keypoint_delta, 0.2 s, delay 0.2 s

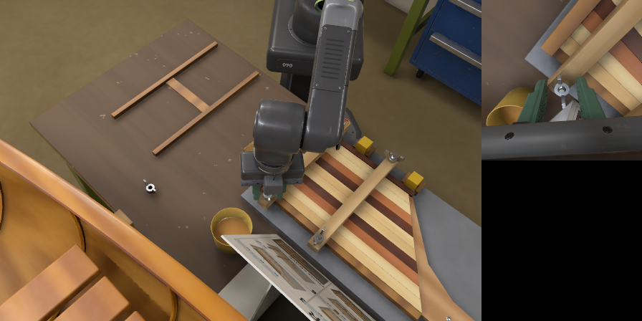R 68 774 404, 0 100 0, 100 0 5, 35. Base. Camera 846, 2 85 53, 100 -2 0

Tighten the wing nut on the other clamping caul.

R500499500485501499515501502 B500500500
